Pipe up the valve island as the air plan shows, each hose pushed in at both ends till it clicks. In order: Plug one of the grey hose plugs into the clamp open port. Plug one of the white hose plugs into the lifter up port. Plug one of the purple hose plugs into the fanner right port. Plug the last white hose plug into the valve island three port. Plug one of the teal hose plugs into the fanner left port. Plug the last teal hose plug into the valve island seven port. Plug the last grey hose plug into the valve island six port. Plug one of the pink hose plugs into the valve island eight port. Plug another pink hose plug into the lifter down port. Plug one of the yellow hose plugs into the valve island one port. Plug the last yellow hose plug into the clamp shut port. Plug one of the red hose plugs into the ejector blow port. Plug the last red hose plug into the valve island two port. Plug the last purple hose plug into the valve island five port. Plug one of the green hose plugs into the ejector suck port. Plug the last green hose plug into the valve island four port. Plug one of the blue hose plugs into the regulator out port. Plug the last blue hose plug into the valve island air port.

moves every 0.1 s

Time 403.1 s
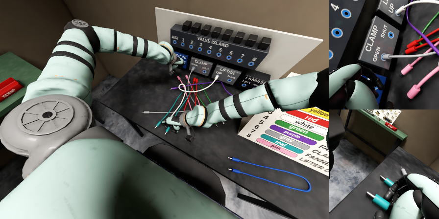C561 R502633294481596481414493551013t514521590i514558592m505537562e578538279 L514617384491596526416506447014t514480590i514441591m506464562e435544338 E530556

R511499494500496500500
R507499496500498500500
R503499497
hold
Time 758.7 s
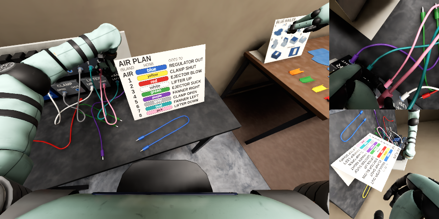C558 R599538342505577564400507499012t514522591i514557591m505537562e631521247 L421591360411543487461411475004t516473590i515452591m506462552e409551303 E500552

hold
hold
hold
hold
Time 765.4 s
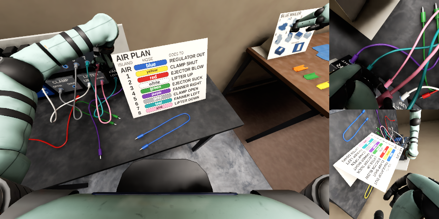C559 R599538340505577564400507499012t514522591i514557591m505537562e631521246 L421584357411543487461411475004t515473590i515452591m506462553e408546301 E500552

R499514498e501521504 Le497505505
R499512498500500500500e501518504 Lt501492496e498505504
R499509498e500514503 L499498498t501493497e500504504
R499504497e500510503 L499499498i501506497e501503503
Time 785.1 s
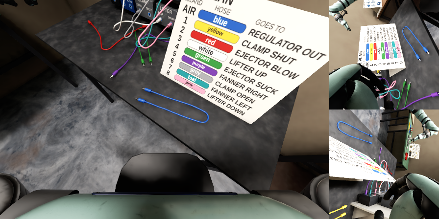C566 R599516325505577564400507499012t514522591i514557591m505537562e631518240 L429529322501590543400501500012t514478590i514443591m506464562e373529255 E500552

hold
hold
hold
R506501504499504501500
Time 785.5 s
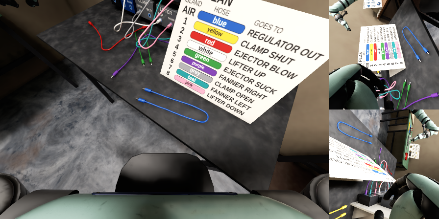C566 R599516326505577564400507499012t514522591i514557591m505537562e631518241 L429529322501590543400501500012t514478590i514443591m506464562e374529256 E500552

R513504508499508502500
R518508512498512502500
R521511515498515503500
R522515517498515503500
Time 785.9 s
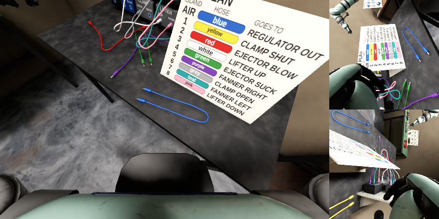C566 R607520331512579560401503516012t514522591i514557591m505537562e631519242 L429529322501590543400501500012t514478590i514443591m506464562e374529256 E500552

R522517517498516503500
R520519517498516503500
R519521517497516503500
R517522517498516503500
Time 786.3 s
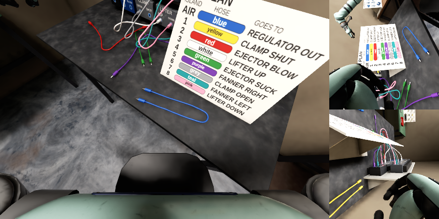C566 R616529339521583552408499539012t514522591i514557591m505537562e631522244 L429529322501590543400501500012t514478590i514443591m506464562e373529256 E500552

R514525518498515502500
R514530519498510501500
R514535520498505501500
R513538519499502501500
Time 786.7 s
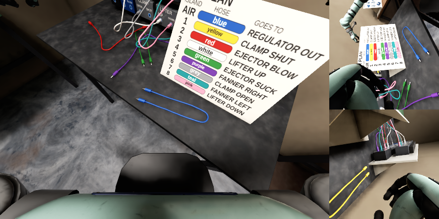C566 R623543348527585545415499553012t514522591i514557591m505537562e632527249 L429529322501590543400501500012t514478590i514443591m506464562e374529256 E500552

R512538517499502501500
R510539515
R508540514499502500500
R507541514 L499499499
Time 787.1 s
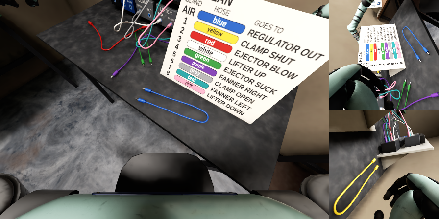C566 R628561356526587542417498555012t514522591i514557591m505537562e631536255 L429529322501590543400501500012t514478590i514443591m506464562e373529255 E500552

R506541513499502500500
R504537511499502501500
R503531508
R501524505
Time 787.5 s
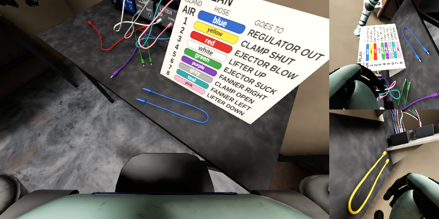C566 R630577360526588540418498557012t514522591i514557591m505537562e630545259 L429529322501590543400501500012t514478590i514443591m506464562e373529255 E500552

R500517504500501500500
R500508502
hold
hold
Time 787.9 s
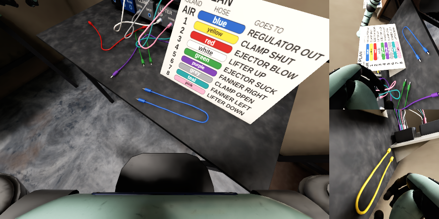C566 R631584362526588540418498558012t514522591i514557591m505537562e629548261 L429529322501590543400501500012t514478590i514443591m506464562e373529255 E500552

hold
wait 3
R501498499
hold
hold
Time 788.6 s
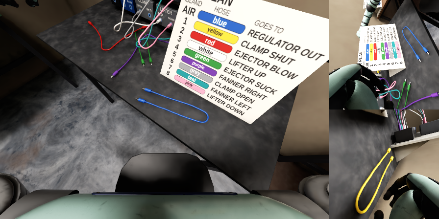C566 R631584362526588540418498558012t514522591i514557591m505537562e629548261 L429529322501590543400501500012t514478590i514443591m506464562e373529256 E500552

hold
R500502502499500501500t500501499i500499500
R501507506499499502500t500504499i500497499m500500499
R503511509499498503500t500501500i500499500m500499500
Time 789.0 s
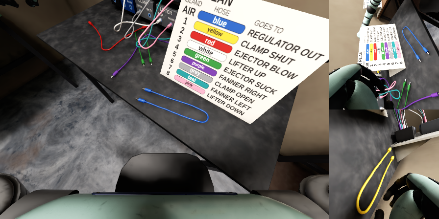C566 R632586365524589539418497557010t514524590i515556591m505537562e627549264 L429529322501590543400501500012t514478590i514443591m506464562e374529256 E500552

R504514510498498504500t500503499i500497499m500500499
R503517508498499504500t500499501i500500501m500500501
R502518506498499504500
R502516503
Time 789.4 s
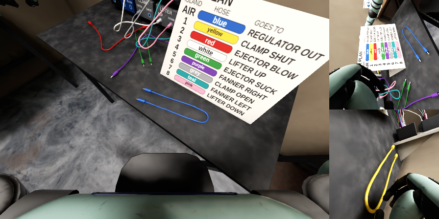C566 R633595368516592537417493555010t514524591i515555592m505536562e622554272 L429529322501590543400501500012t514478590i514443591m506464562e373529255 E500552

R501514501t500499500
R500512499
R499508498
R499503498
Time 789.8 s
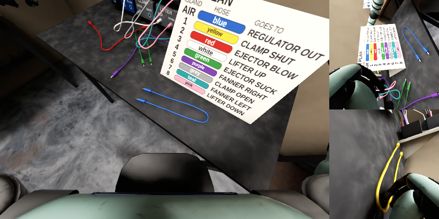C566 R633600369517591537417493555010t514523591i515555592m505536563e620557273 L429529322501590543400501500012t514478590i514443591m506464562e373529255 E500552

hold
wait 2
R500499499
hold
R499500499
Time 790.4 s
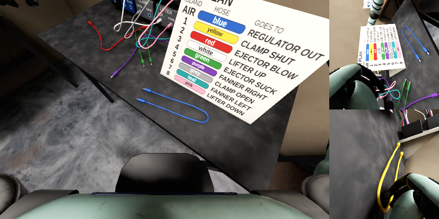C566 R633600369517591537417493555010t514523591i515555592m505536563e620557274 L429529322501590543400501500012t514478590i514443591m506464562e373529255 E500552

hold
R499500498
hold
R500500499
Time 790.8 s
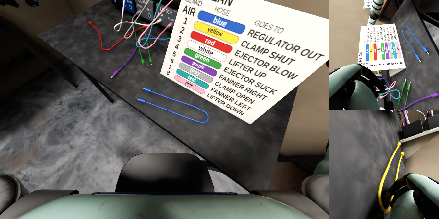C566 R633601369517591537417493555010t514523590i515555592m505536563e620558274 L429529322501590543400501500012t514478590i514443591m506464562e374529255 E500552

R500501499
R499498499
hold
hold
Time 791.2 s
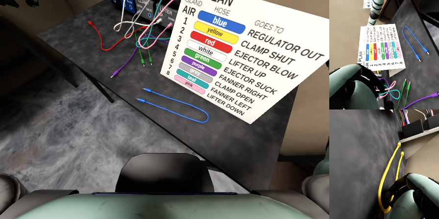C566 R633601369517591537417494555010t514523590i515555592m505536563e620558274 L429529322501590543400501500012t514478590i514443591m506464562e374529256 E500552

hold
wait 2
Rt501503500i501496500
Rt501505500i501495500
Ri500495500
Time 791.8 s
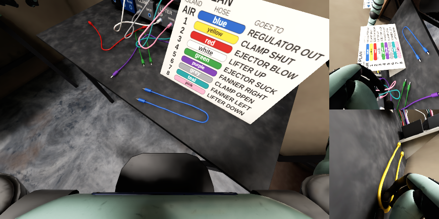C566 R633601369517591537417494555006t515525590i515553592m505536563e620558274 L429529322501590543400501500012t514478590i514443591m506464562e373529255 E500552

Rt500503500i500495500
Ri500495500
Rt500501500i501495500
Rt500502500i501495500
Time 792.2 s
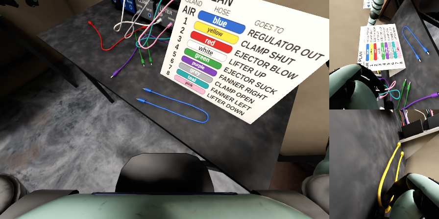C566 R633601369517591537417493555001t515529590i515547592m505536563e620558274 L429529322501590543400501500012t514478590i514443591m506464562e374529255 E500552

Rt500503500i501495499
Rt500504500i501495499
Rt500505500
Rt500502500i500497499
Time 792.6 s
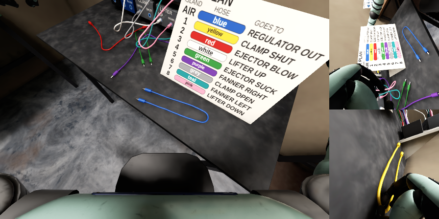C566 R633600369517591537417493555000t515530591i516544592m505537563e620558274 L429529322501590543400501500012t514478590i514443591m506464562e374529256 E500552

Rt501507496i501493495m500500499
Rt501513492i502487491m500500497
Rt502518488i503483487
Rt502517489m500500497
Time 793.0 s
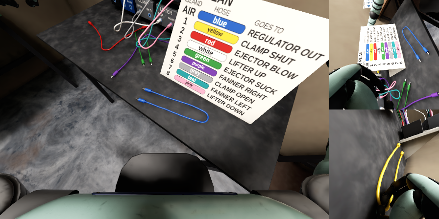C566 R633601369517591537417494555000t515531591i516544592m505537560e620558274 L429529322501590543400501500012t514478590i514443591m506464562e374529256 E500552

Rm500500497
hold
Rm500500497
hold
Rm500500497
R500498499
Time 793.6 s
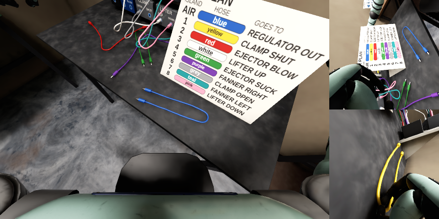C566 R633601369517591537417494555000t515531591i516544592m505537555e620558274 L429529322501590543400501500012t514478590i514443591m506464562e374529256 E500552

R499495499m500500498
R499493499i503485489m500501498
R500491498t502512493i503488492
R500490498t501509496i502491495
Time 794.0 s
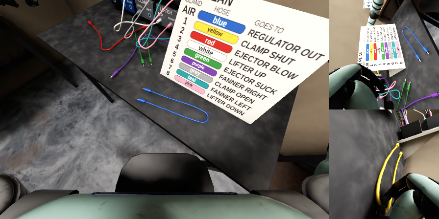C566 R633599369517591537417494555000t515531591i516544592m505538553e620557273 L429529322501590543400501500012t514478590i514443591m506464562e373529255 E500552

R499490499t501509495
R499490499
R499493498i502491494
hold
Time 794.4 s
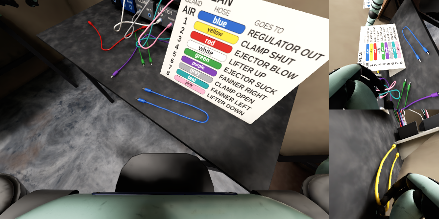C566 R633595369517591537417494555000t514531591i516544593m505538553e621555273 L429529322501590543400501500012t514478590i514443591m506464562e373529255 E500552

hold
R499491498
R498482498501499500500
R497475497
